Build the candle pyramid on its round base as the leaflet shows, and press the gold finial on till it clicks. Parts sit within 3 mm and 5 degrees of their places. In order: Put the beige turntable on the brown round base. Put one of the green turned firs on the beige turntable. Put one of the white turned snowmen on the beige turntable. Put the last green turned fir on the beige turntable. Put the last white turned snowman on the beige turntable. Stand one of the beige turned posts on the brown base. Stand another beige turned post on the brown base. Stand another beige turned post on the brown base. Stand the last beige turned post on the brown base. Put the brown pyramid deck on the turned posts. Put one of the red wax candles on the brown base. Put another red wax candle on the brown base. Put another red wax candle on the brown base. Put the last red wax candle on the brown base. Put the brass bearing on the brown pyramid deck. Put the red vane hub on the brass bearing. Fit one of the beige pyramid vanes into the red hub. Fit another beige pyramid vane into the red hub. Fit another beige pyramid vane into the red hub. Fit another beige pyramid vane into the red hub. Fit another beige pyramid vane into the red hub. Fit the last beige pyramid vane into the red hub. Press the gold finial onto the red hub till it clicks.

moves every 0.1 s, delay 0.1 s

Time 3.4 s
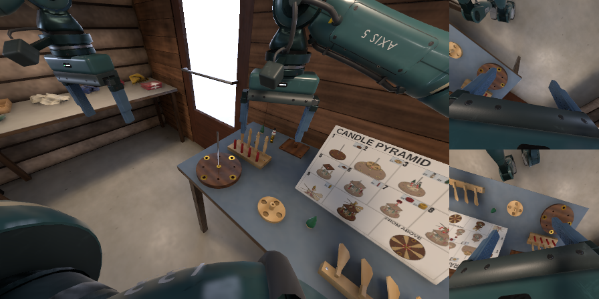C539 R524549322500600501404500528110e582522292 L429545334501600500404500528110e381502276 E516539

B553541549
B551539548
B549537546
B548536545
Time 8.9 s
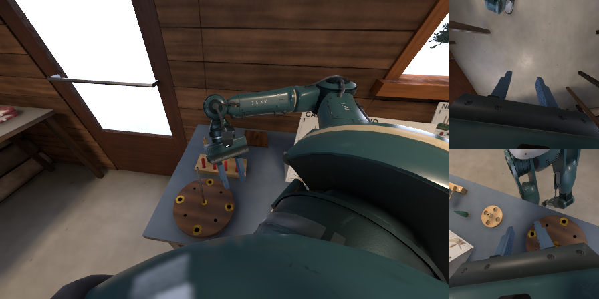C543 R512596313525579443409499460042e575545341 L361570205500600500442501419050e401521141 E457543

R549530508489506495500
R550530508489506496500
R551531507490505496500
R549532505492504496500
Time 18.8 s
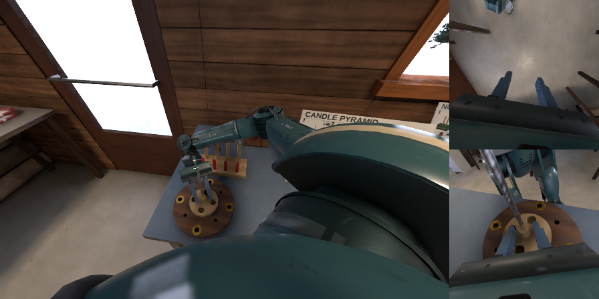C543 R480624315530557424407500464037e533565347 L361571205500600500442501419050e401521141 E457543

R494488516500500500508
R491481523501500501500
R490477526502500501500
R488469530506500502500
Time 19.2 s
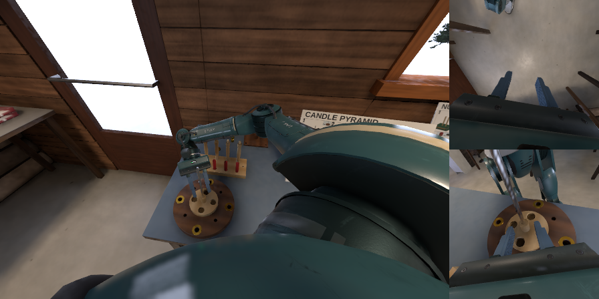C543 R477618323529558424407499464045e530561347 L361571205500600500442501419050e401521141 E457543

R487463532511500504500
R487460534515500506500
R487461535517500507500
R488463537519500507500e500468504
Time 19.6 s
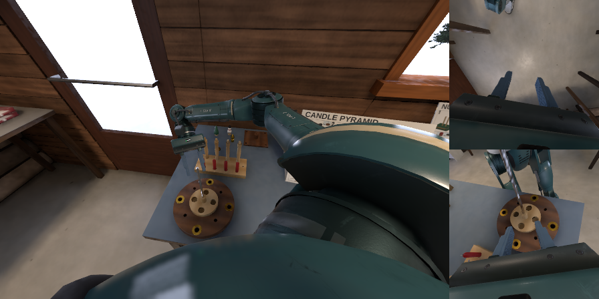C543 R472603336524572435407499464045e530550350 L361571205500600500442501419050e401521141 E457543

R490467539520500507500
R495473542521500508500
R500480547522500509500
R506491550523500509500
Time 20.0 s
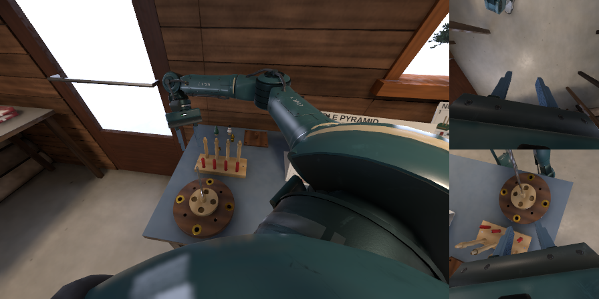C543 R469589354515590460407499464045e532539350 L361570205500600500442501419050e401521141 E457543

R511501551523500509500
R515510549523500508500
R518515547523501508500
R520519546523500509500
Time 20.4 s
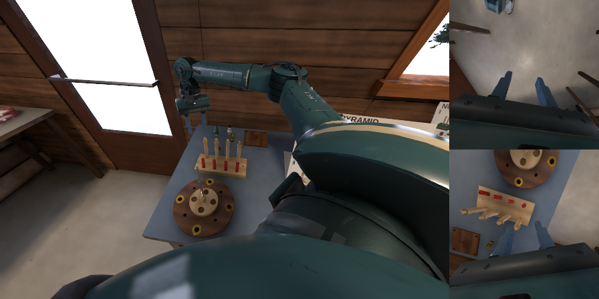C543 R474590375503600492407500464045e544538350 L361570205500600500442501419050e401521141 E457543

R521520545522500509500
R522520547521500508500
R521521547520500507500
R520522546519500507500e520507495
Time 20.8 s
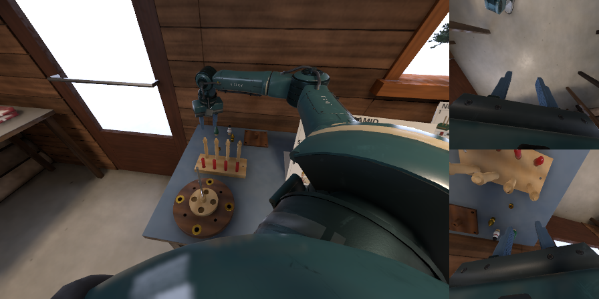C543 R482599394490597523407499464045e556542348 L361570205500600500442501419050e401521141 E457543

R519525546517500507500e516508495
R515526541514500505500e506509498
R510527533510500503500
R503524524506501502500
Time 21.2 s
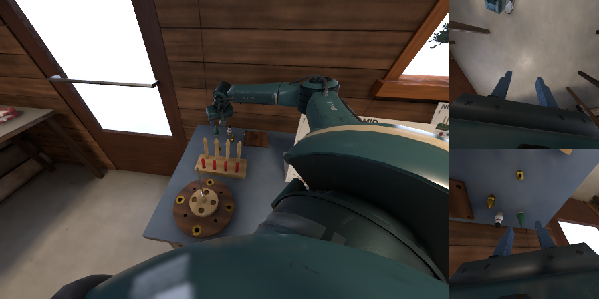C543 R489609413483588544407500464045e559546347 L361570205500600500442501419050e401521141 E457543

R499519514
R497511506
hold
hold
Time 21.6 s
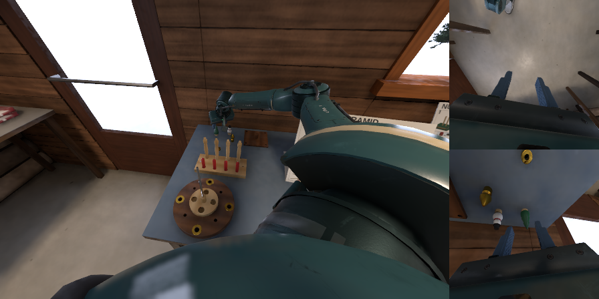C543 R489616418482586547406500465045e556548348 L361570205500600500442501419050e401521141 E457543

hold
hold
R499505503500500501500
R498510506
R496517510
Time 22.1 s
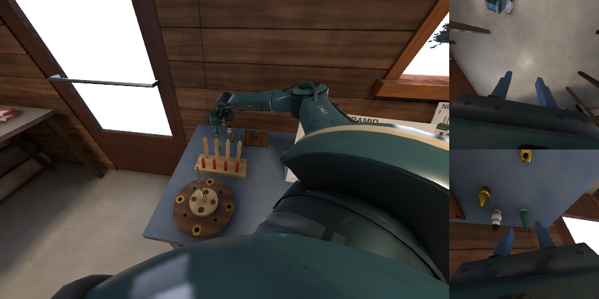C543 R489618419481586547406499465045e555549348 L361570205500600500442501419050e401521141 E457543

R495521512
R495526514
R494527514
R495524512
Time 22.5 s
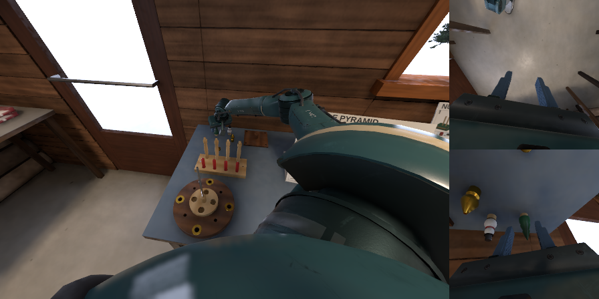C543 R486628425481586547406499465045e546555349 L361570205500600500442501419050e401521141 E457543

R496517509
R498509505
hold
hold
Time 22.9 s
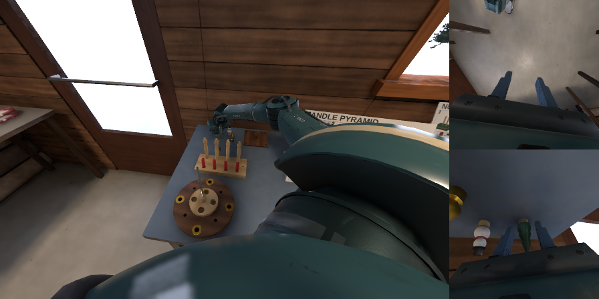C543 R485633427481586547406499465045e541558348 L361570205500600500442501419050e401521141 E457543

R500500500500500500479
hold
R500500500
hold
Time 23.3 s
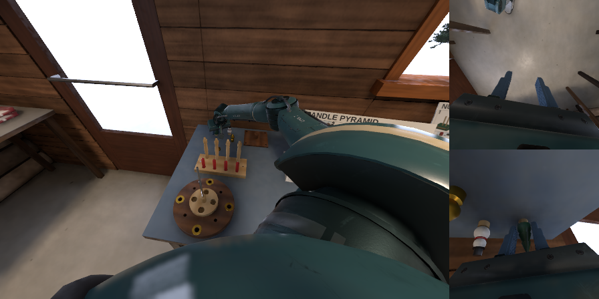C543 R485633428481586547406499465027e541558348 L361570205500600500442501419050e401521141 E457543

hold
hold
R500492501500500500495
R500483501500501500500
R500471500500505500504
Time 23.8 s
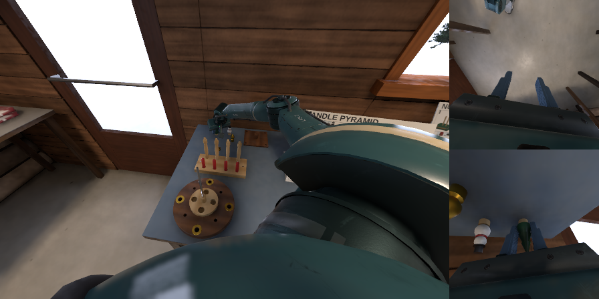C543 R485629428481586547406499466026e543556349 L361570205500600500442501419050e401521141 E457543

R500462498500509500500
R497455493500514500500
R493454486500518500500
R487461477500521499500
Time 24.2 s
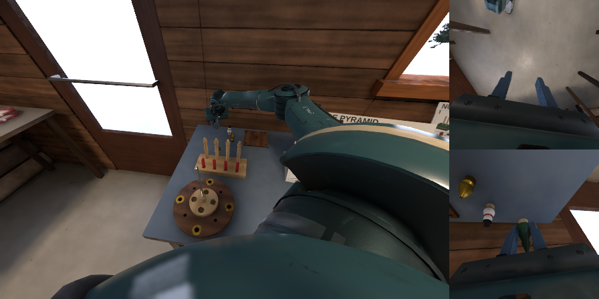C543 R484612424490586550401498484026e546548350 L361570205500600500442500419050e401521141 E457543

R482471468500524499500
R479484462500525500500
R478492459500526500500
R478499459500527499500
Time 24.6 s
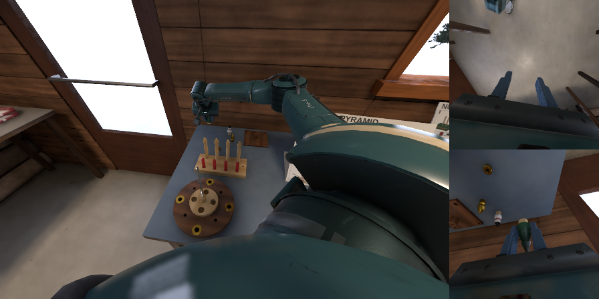C543 R477603410509586550402499519026e539544350 L361570205500600500442500419050e401521141 E457543

R478501459500528499500
R479503459500529500500e462500497
R481503459500529500500
R484502458500529500500
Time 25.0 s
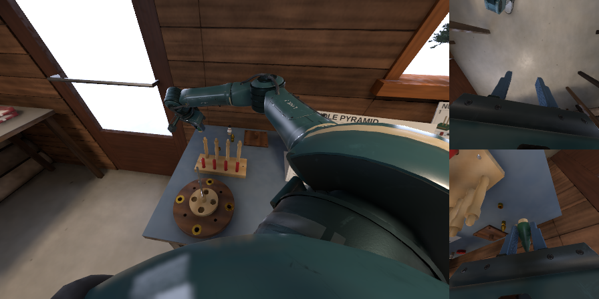C543 R468603392529586542418499558026e524544349 L361570205500600500442500419050e401521141 E457543

R486503456499529500500
R488503455499529500500
R489502454500529500500e478504492
R491502454500528500500e480495493
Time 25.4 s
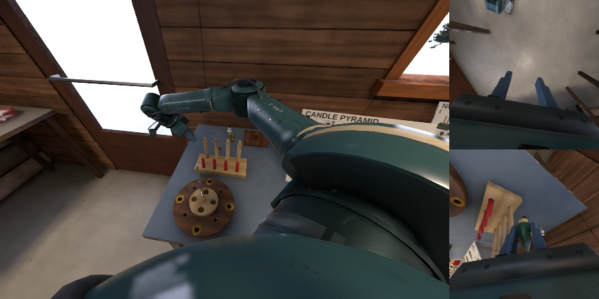C543 R463605373543586526449500586026e513547346 L361570205500600500442501419050e401521141 E457543

R493502452500528501500e483489495
R496502452500528500500e488485496 Le499504500
R498502450500528500500e491484497
R500502450500527501500e495486498 Le500498500
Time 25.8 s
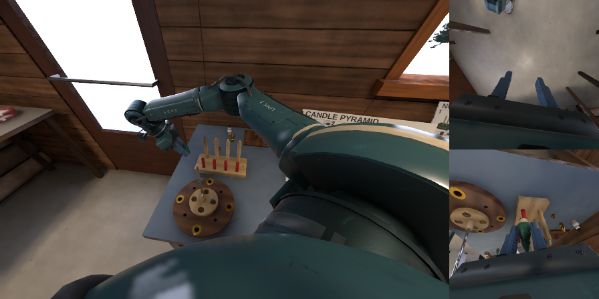C543 R461606353550587507487499599026e507541344 L361570205500600500442501419050e401522141 E457543

R501504448499526501500
R503505448499524500500
R507508448499523500500
R514512452500520500500
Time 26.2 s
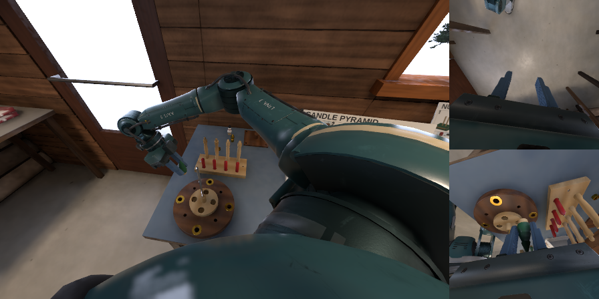C543 R462608331549587489523500597026e508541345 L361571205500600500442501419050e401521141 E457543

R521516459500516500500
R522518473500511501500
R518517486499507501500
R511516495499504500500
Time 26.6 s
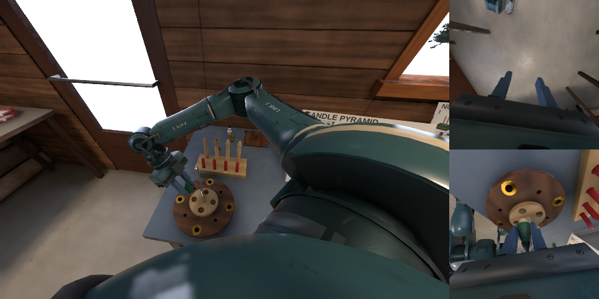C543 R471615318545587481540500592026e515545347 L361571205500600500442501419050e401521141 E457543

R504514499
R500509500
hold
hold
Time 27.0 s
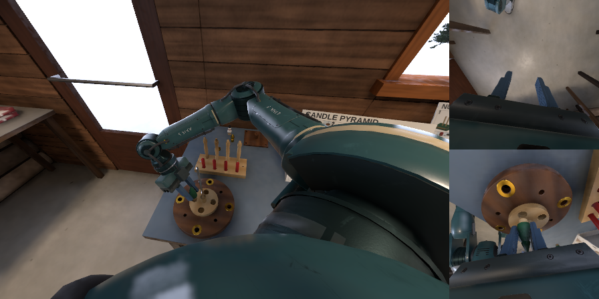C543 R471619318545587480541500591026e515548347 L361571205500600500442501419050e401521141 E457543

hold
R500503501
R500506501
R501508501501500501500
R500508501
